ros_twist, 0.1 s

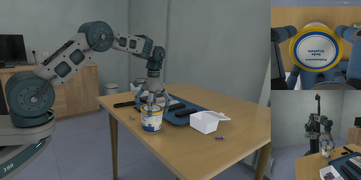R 513 455 112, 0 0 -100, 0 100 0, 112, tips 0 -65 157, 66 0 158, 0 66 158, -65 0 158. Camera 619 -315 443, -23 93 -30, 97 24 1

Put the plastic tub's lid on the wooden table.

twist: {linear: {x: 0.001, y: 0.002, z: 0.010}, angular: {x: 0.00, y: 0.00, z: 0.00}}
gripper: {position: 0.098}
thumb: {thumb_x: 0.000, thumb_y: 0.000, thumb_z: 0.000}
index: {index_x: 0.000, index_y: 0.000, index_z: 0.000}
middle: {middle_x: 0.000, middle_y: 0.000, middle_z: 0.000}
ring: {ring_x: 0.000, ring_y: 0.000, ring_z: 0.000}
